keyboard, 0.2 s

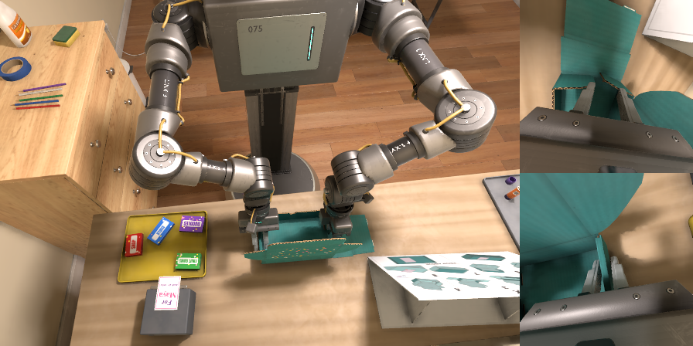R -23 894 254, 5 84 -54, -100 0 -8, 18. L 188 867 283, 2 97 -23, 10 -23 -97, 41. Base. Camera 1775, -3 87 49, 100 3 0

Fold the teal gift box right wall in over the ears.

R> x1 L> z2
